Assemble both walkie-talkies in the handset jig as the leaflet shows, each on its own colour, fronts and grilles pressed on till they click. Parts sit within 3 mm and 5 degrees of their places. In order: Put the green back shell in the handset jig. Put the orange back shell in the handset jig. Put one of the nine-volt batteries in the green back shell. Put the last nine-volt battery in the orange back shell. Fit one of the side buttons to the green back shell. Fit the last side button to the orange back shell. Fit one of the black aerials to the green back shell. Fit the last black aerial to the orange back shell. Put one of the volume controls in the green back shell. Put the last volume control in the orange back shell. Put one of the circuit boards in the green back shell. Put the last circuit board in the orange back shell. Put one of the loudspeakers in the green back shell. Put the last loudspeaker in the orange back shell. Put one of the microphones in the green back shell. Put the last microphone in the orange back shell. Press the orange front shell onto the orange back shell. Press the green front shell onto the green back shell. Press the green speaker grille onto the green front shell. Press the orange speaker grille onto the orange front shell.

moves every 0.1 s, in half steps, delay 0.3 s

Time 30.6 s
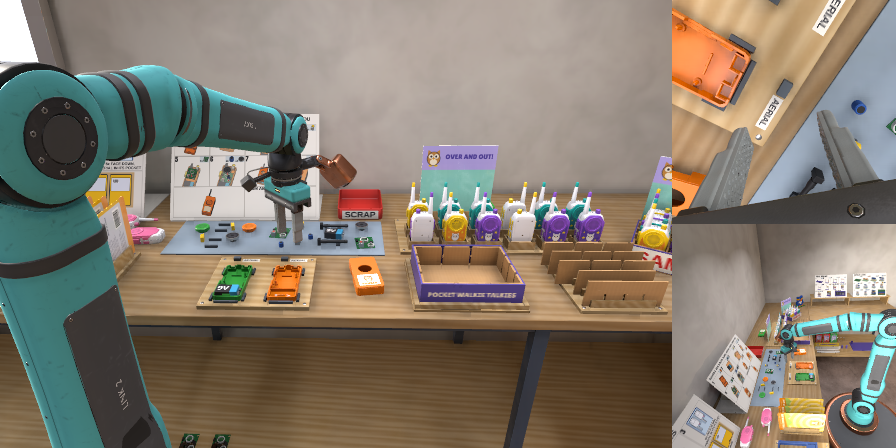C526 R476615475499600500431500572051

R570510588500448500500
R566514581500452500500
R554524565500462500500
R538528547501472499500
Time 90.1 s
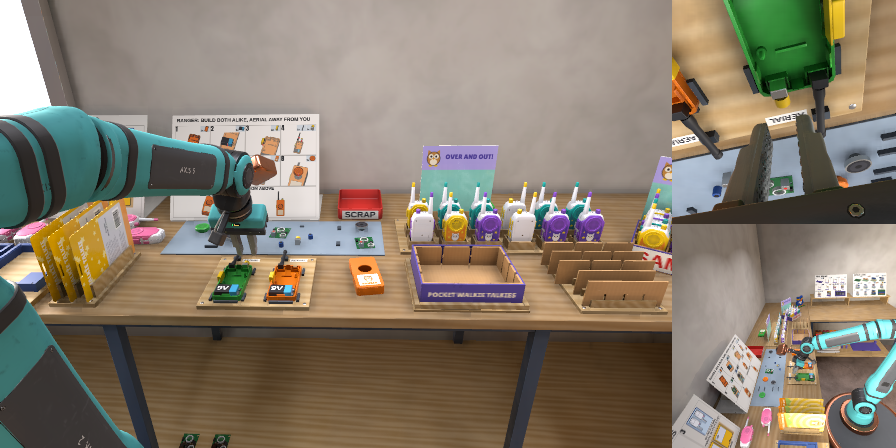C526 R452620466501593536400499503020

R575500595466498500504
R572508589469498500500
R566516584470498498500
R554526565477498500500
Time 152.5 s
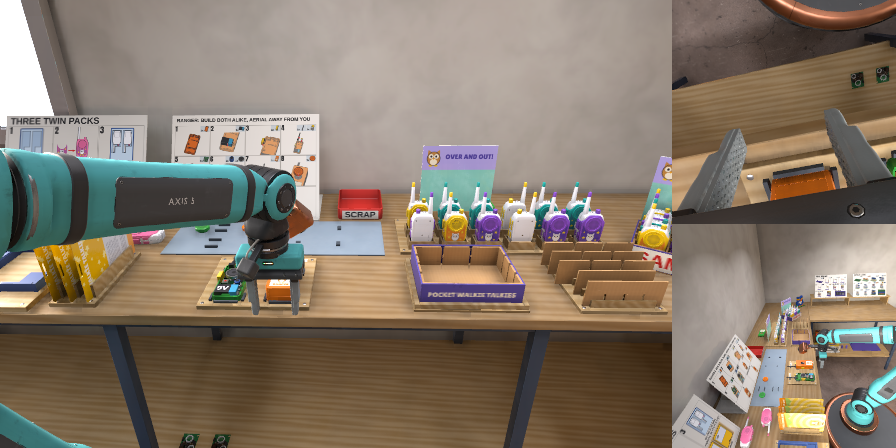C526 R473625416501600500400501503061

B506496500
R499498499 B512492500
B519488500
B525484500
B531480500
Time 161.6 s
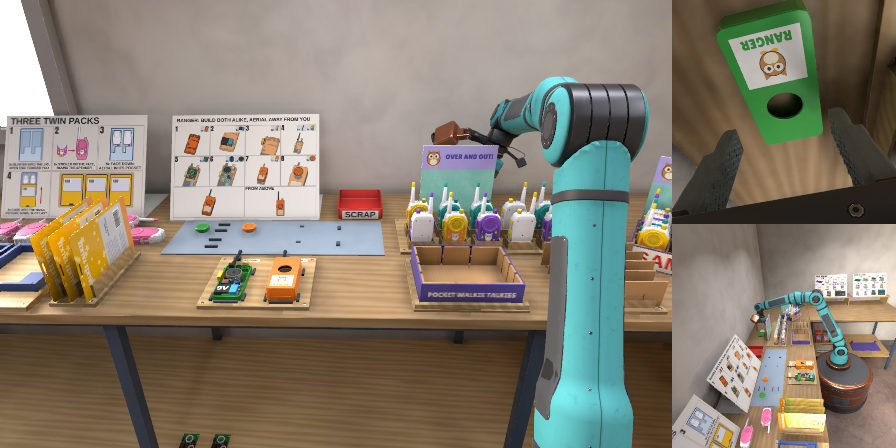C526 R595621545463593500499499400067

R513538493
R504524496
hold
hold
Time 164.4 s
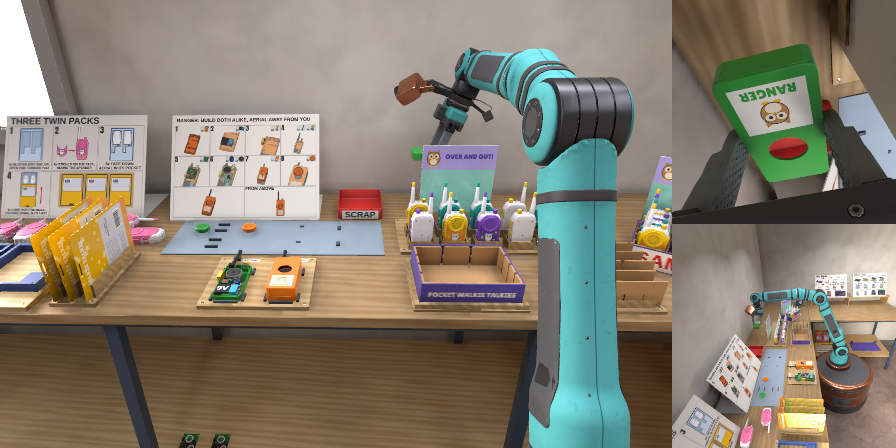C526 R565590545463593501498500400057

R373496443501524501500
R381496429501532499500
R393496415501538499500
R404496404500544497500
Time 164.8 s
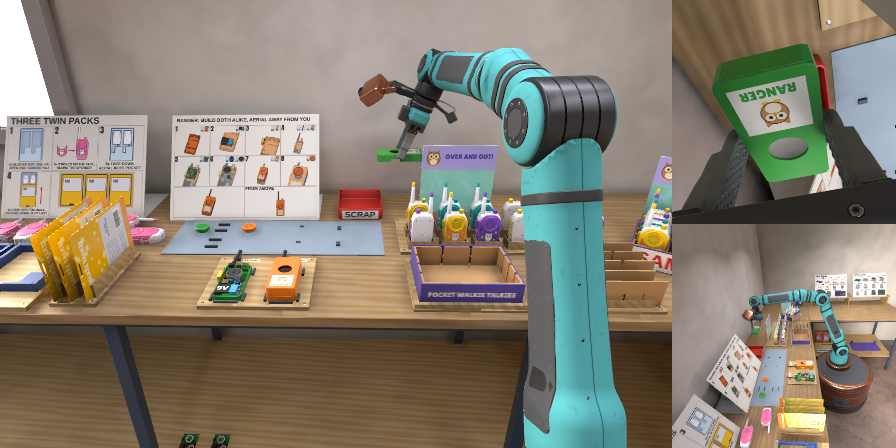C526 R541590542464593503492500400057

R414496396501546499500
R421496395500546497500
R425498394500546497500
R427498392499546499500
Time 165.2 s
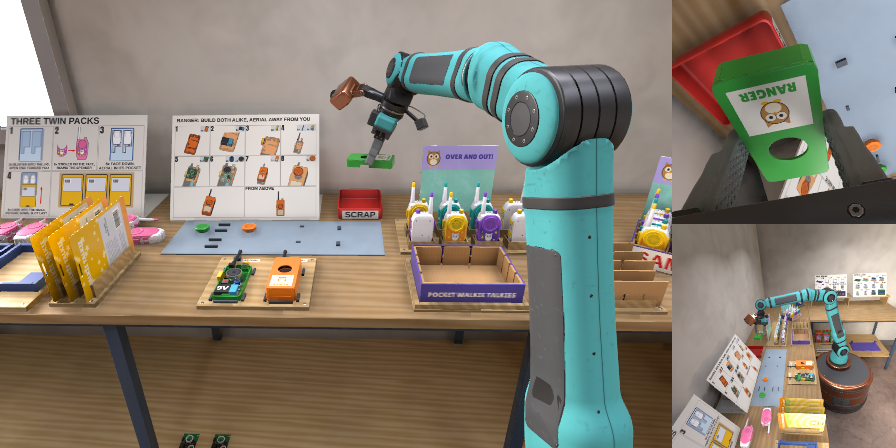C526 R522590529466593510471500404057

R427496392499546499500
R428496391499548499500
R427496392499548499500
R428498391499548499500
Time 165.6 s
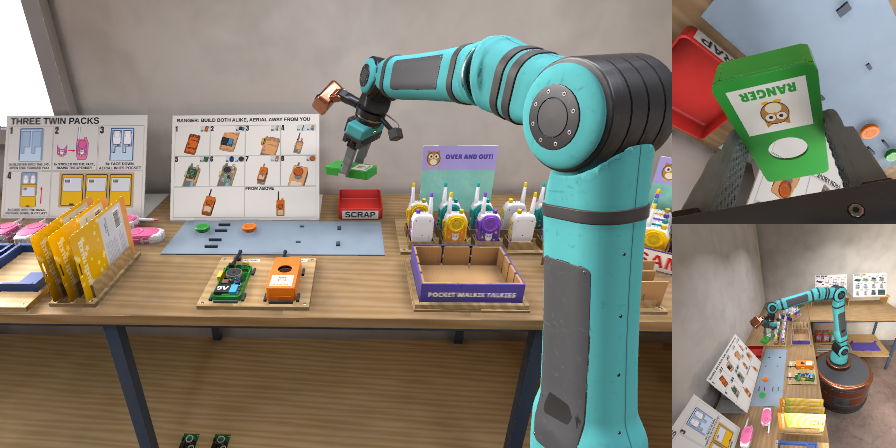C526 R509590511472594519446501416057

R428496391499546499500
R428498391499546499500
R428498391499546499500
R428498391499548499500
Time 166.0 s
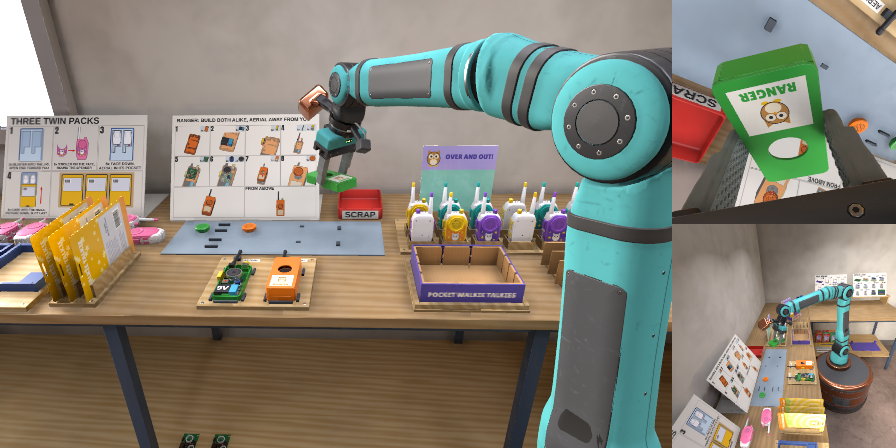C526 R497590493479594525424501435057

R428498391497548500500
R428498391497548500500
R428502391496546499500
R432514395496544499500
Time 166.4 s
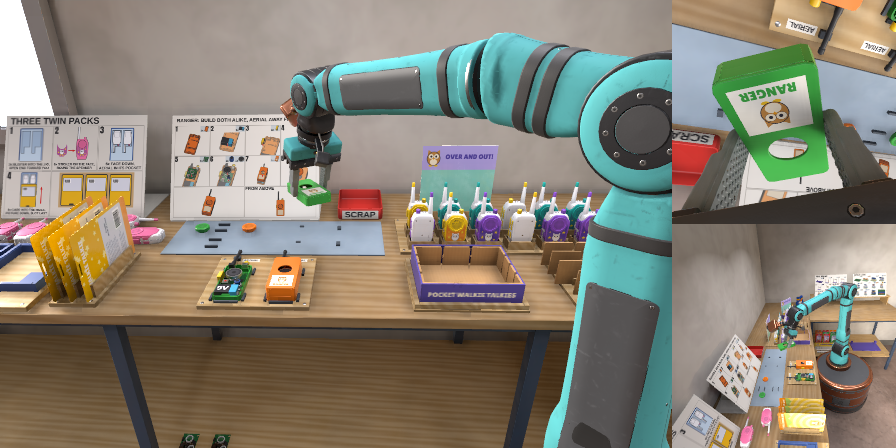C526 R485590475488595530409501458057

R437532402496540499500
R449554421497534500500
R462570439497526500500
R477576463
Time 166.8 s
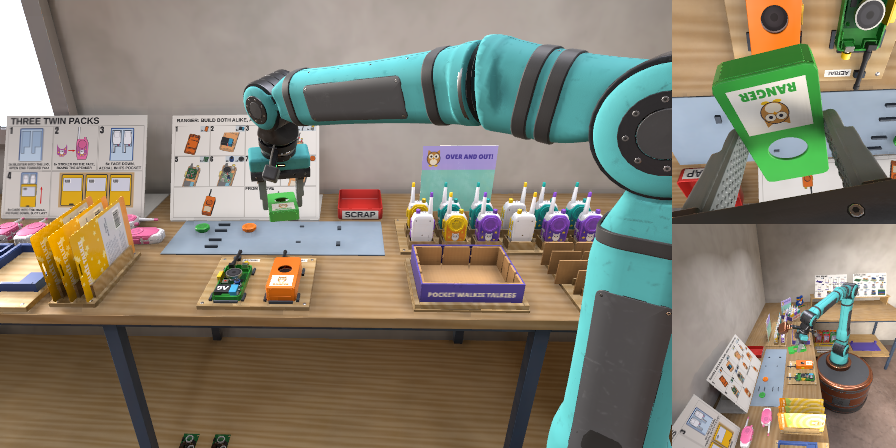C526 R473590456496595531401501485057

R489570480499508501500
R496546490
hold
R500502497500500500500
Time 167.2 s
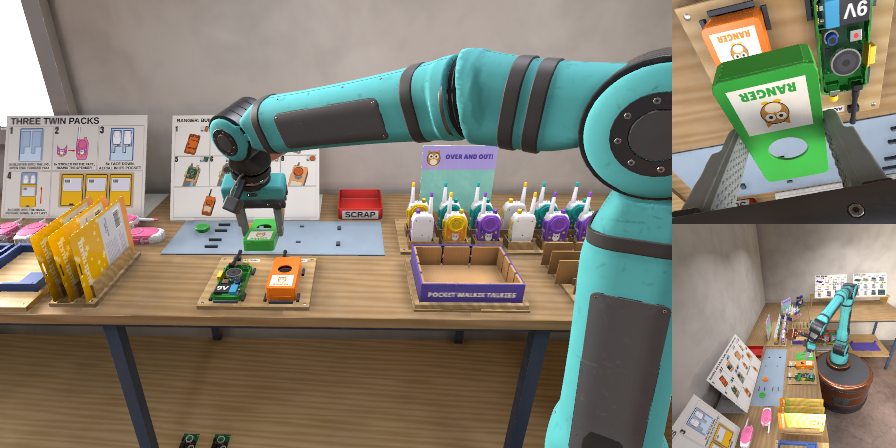C526 R465601445502595530400501502057

hold
hold
hold
hold
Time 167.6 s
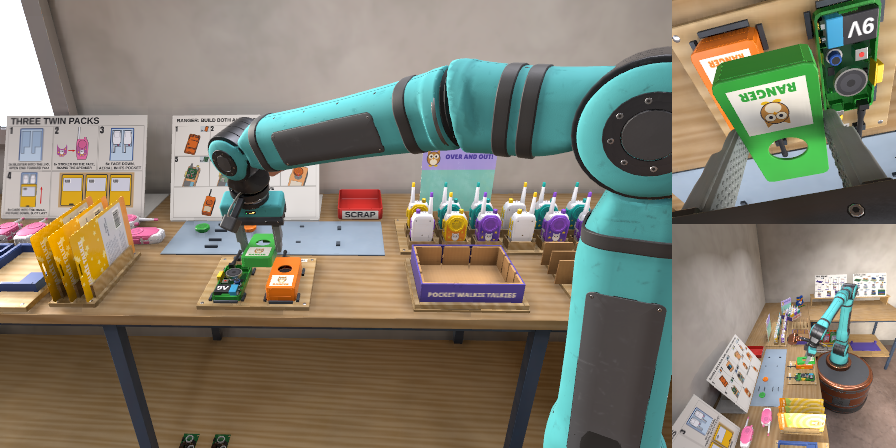C526 R464607444502596529400501503057

R501498499
R503498500
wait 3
R500484497
R493472499
R462466504
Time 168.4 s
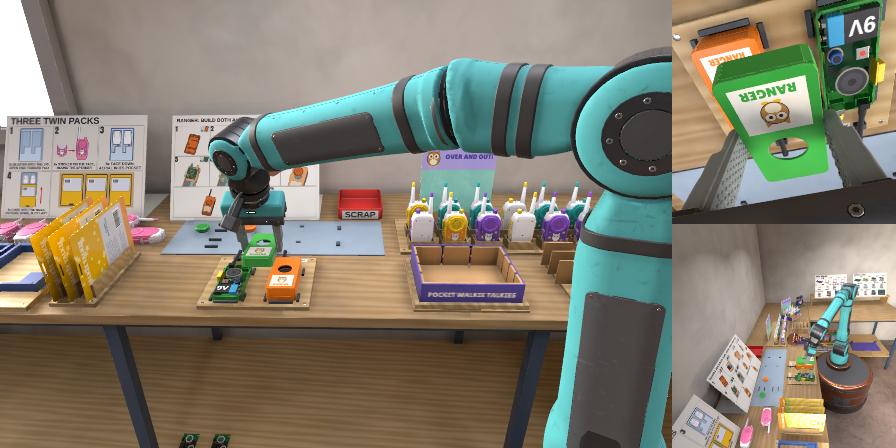C526 R465607444502596529400501503057

R426474511
R408506515
R415538514
R441564508
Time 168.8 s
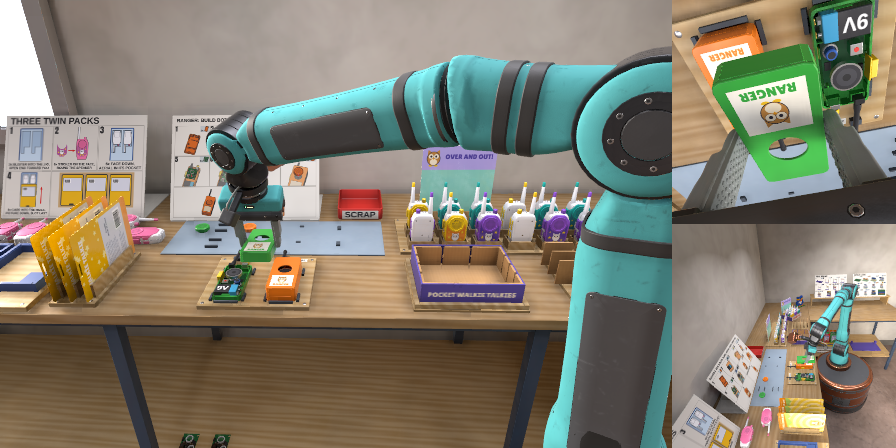C526 R463604444502596529400501503057

R465572504
R484570501
R494560500
R500538500
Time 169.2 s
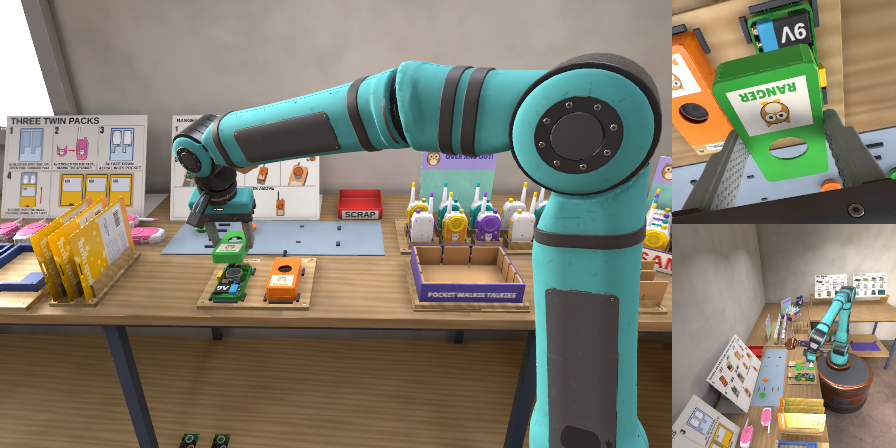C526 R449608447503596529400502503057

hold
hold
hold
R501504499501500501500
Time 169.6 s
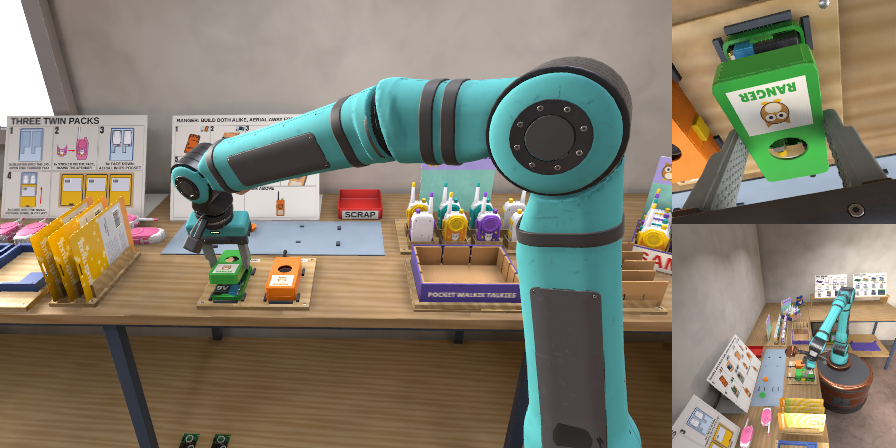C526 R446619447502596529400501503057

R501510499
R501510499
R500506500
R500502497
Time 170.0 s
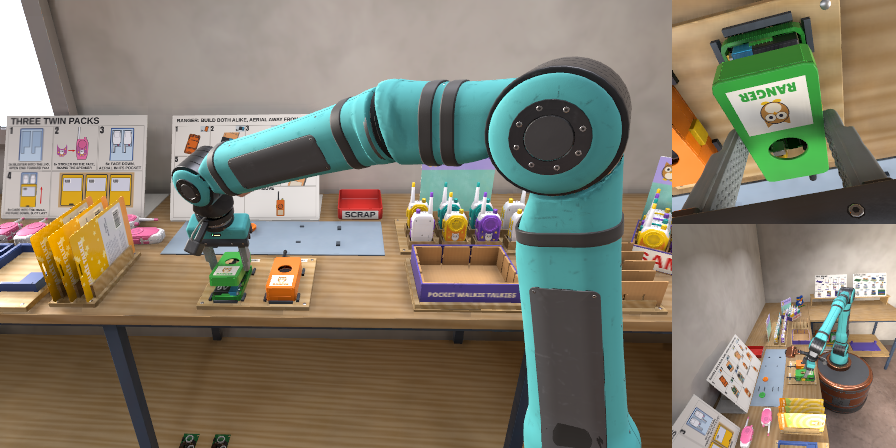C526 R446620447502596530400501503057

R501500496503500500500
R501502493508500500500
R501506496514498500500
R501506496514498500500
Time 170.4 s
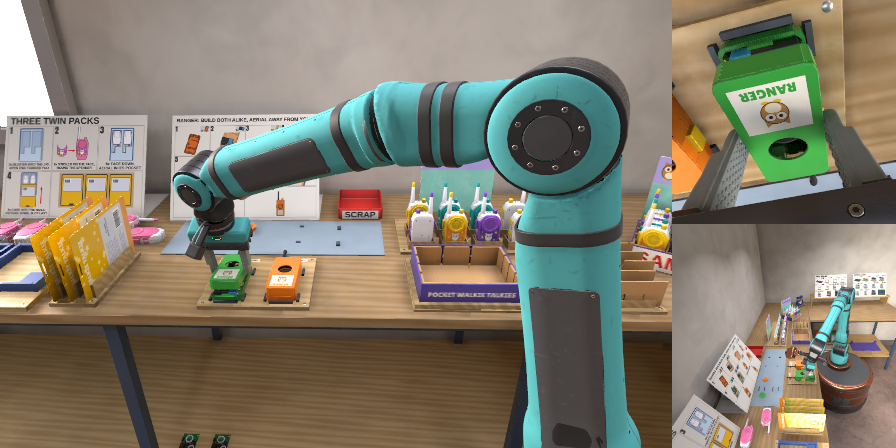C526 R446622447502595530400501503057

R500506497511500500500
R501504499
R503506500
R503510500
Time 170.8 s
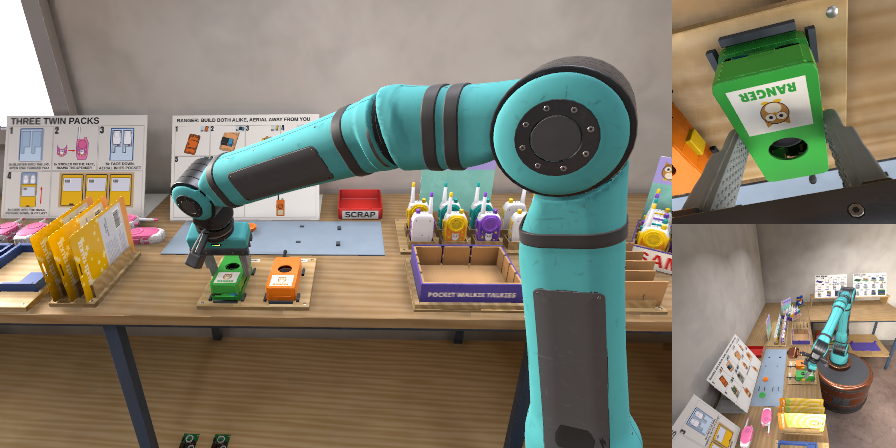C526 R446623447501593537400500503057

R501512499
R501512499
hold
hold
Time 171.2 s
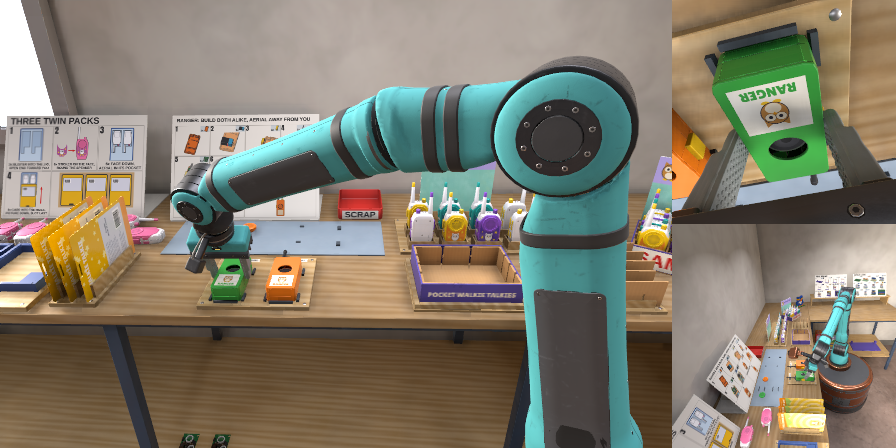C526 R447624447502592538400500503057

R501504499
R501496499
R501494499
R501492499
R501490499
R501492499
hold
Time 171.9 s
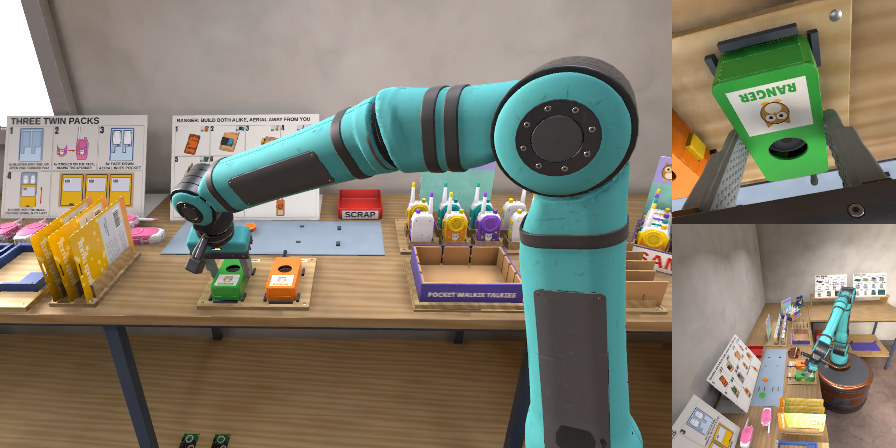C526 R447624447502592538400500503057

hold
R501500499
R501502499
R501502499
R501502499500500500514
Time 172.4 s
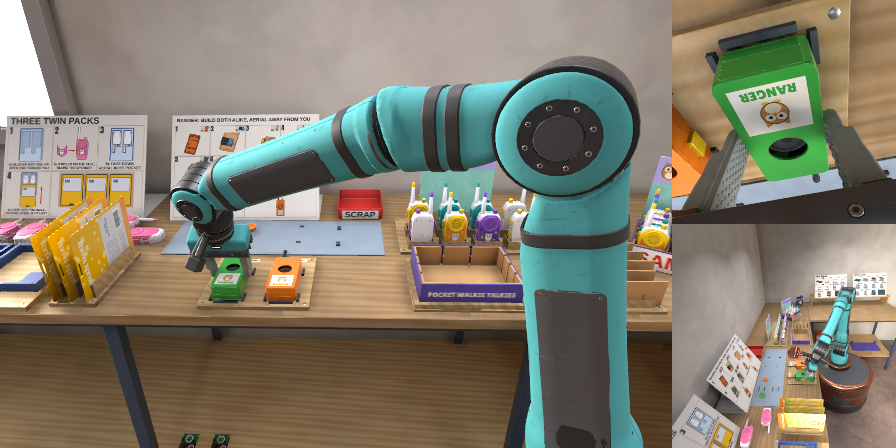C526 R447623447502592538400500503057

R501500499500500500504
hold
hold
hold
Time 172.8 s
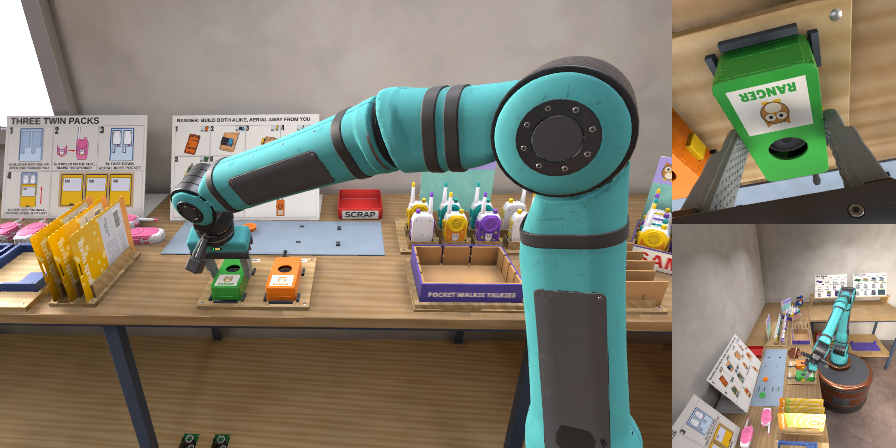C526 R447624447502592538400500503069

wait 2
R501474499
R499452504500496500503
R483440531496482501500
R464448564489466500493
R447468595484452499500
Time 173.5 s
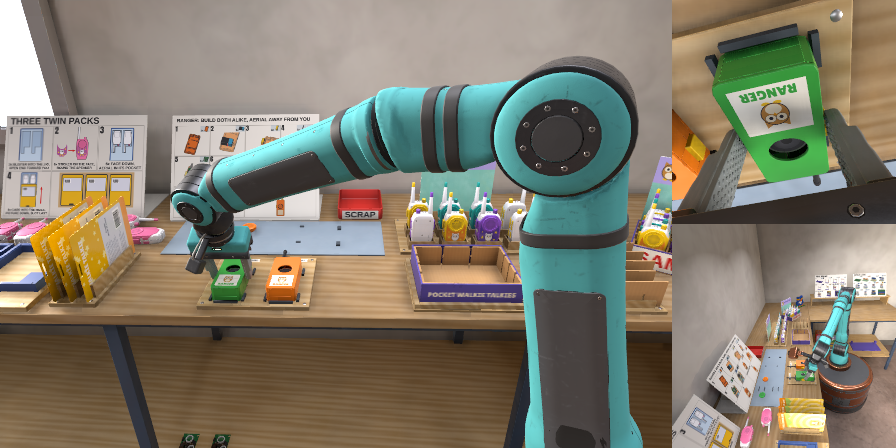C526 R447624447502592538400501503061

R440482607483444497497
R439490612483442497500
R439494612482440496500
R440496613483440494500
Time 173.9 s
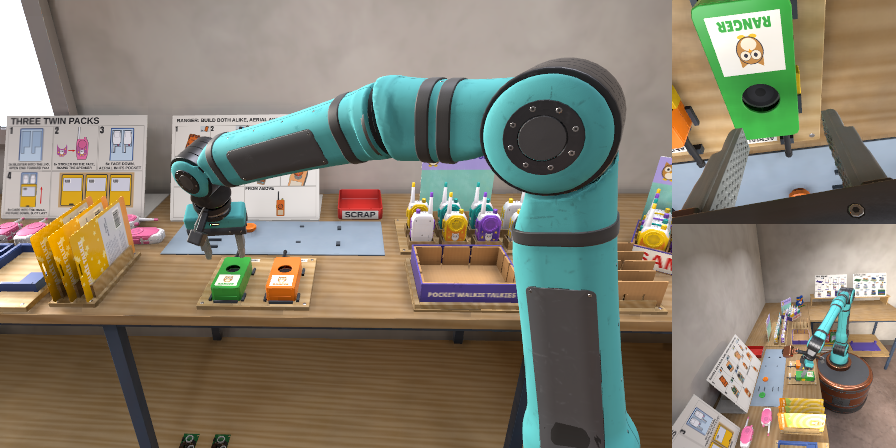C526 R442615455496594533401501487057

R442498612484440493496
R442500612486440491500
R444500612487442490500
R444504609487444487500
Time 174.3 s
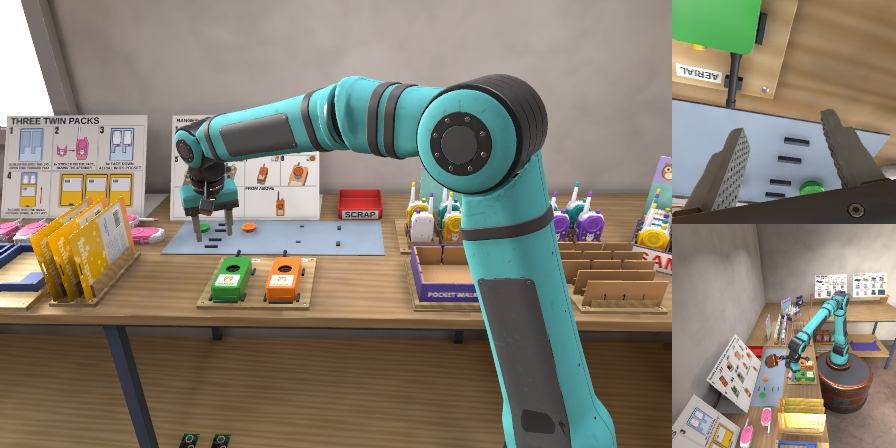C526 R431614474490598520411500454056

R447508606489446489497
R450516600490448487500
R457524593492450489500
R466534573493460490500
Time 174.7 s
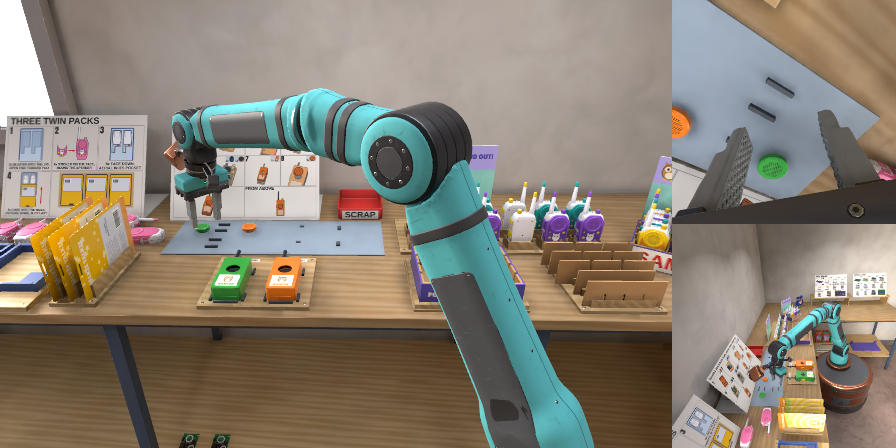C526 R421614494492599508433500426052

R477538551496472493500
R487528527499486496500
R496514510501494499503
hold
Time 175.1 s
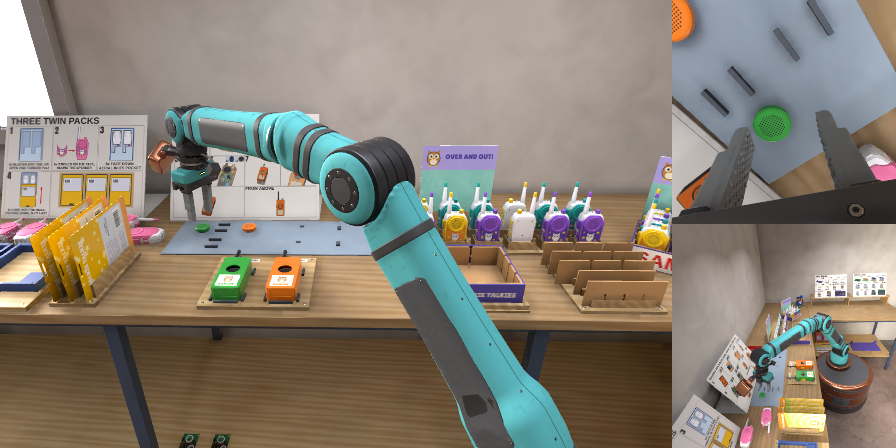C526 R413618510498600500458499409049

R501498499500500500496
hold
hold
hold
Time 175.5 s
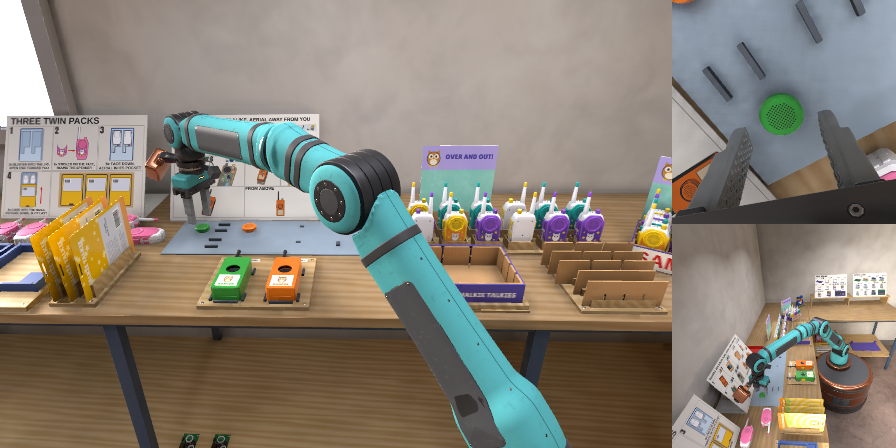C526 R411622514500600500464500407052

hold
R503514500
R506530500503502500500
R506538500
R504530499
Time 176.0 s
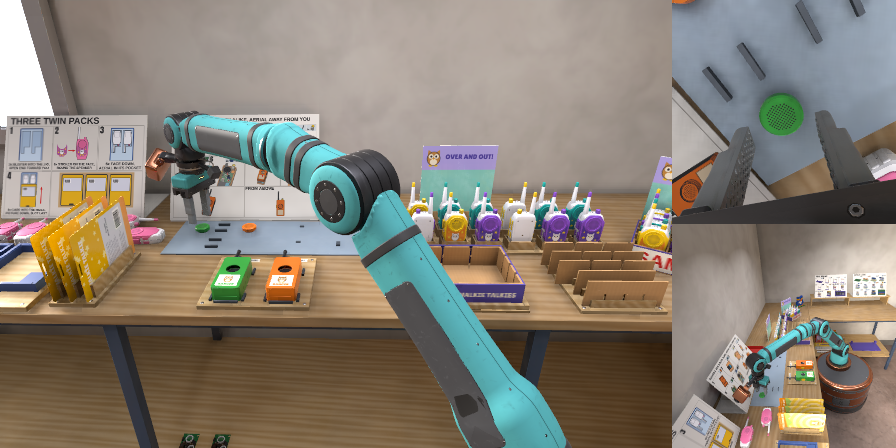C526 R411622514500600499464499407048

R501516499500500500500
hold
hold
R501496499500500500480
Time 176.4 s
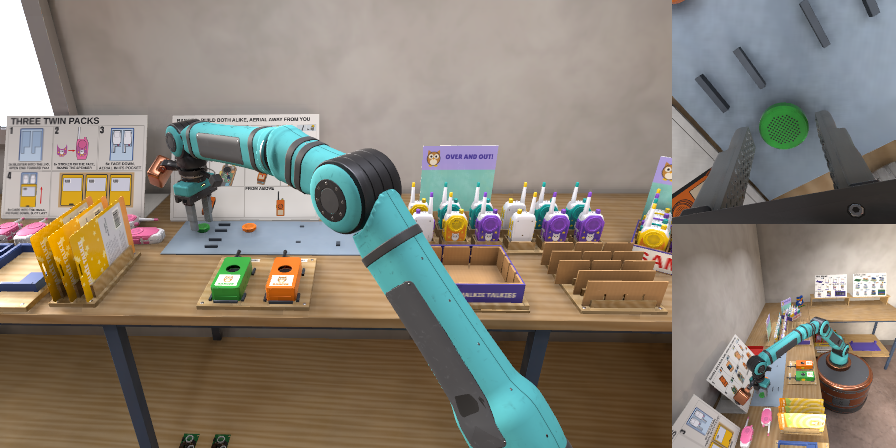C526 R412628514500600500463500407048

hold
hold
R501498499
hold
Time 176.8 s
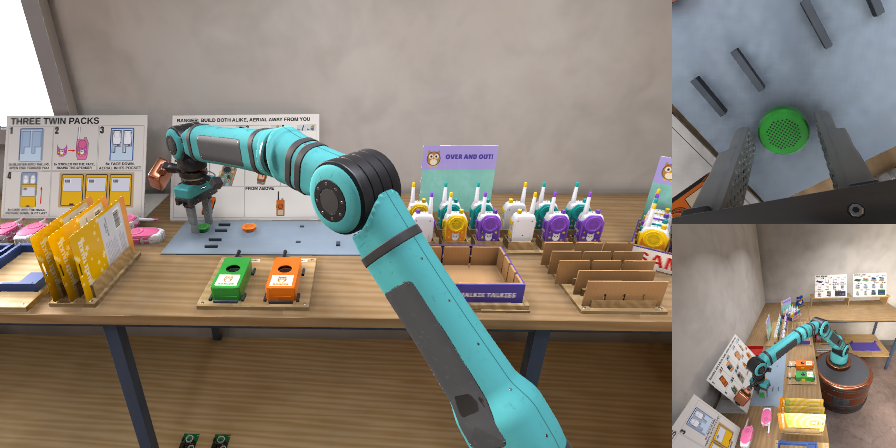C526 R412629514500600500463500407038

hold
R501484499
R504466496
R511436480500504500500
R524416459500508500500
R540418429500514500500
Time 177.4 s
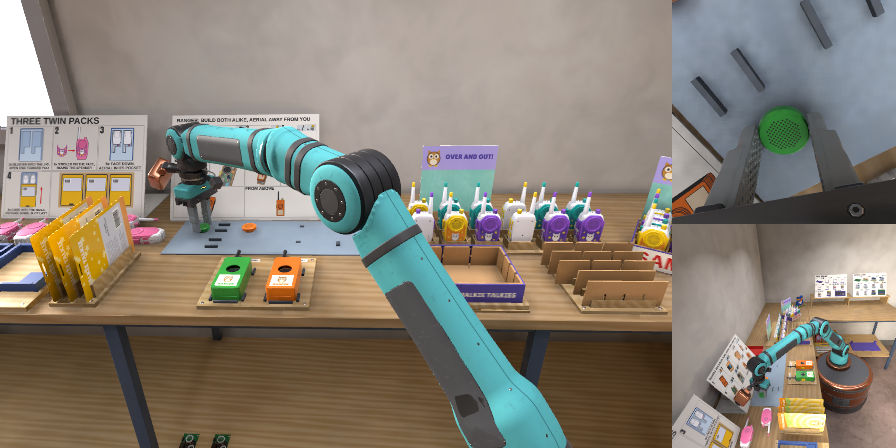C526 R412629514500600500463500407037

R553434405500518500500
R561458388500522500500
R563474381500522500500
R565486379500522500500
